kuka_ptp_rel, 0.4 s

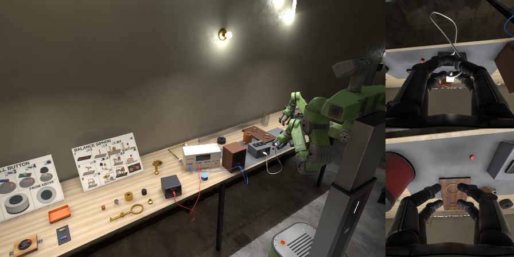R joints 0 -4 76 53 125 141 35, 577 -200 226, 26 -1 -97, 0 100 -1, 30, tips 19 -23 146, 18 23 147, -18 22 146, -18 -22 146. L joints -32 -52 74 99 28 -118 -27, 403 60 165, 45 -4 -89, 9 100 0, 0, tips 18 4 145, 18 -6 146, -18 -12 146, -18 16 146. Torso joints 744. Base. Camera -595 1356 1085, 77 -44 -45, -50 -87 -1

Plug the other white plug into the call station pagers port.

R: GRIP(29.8)
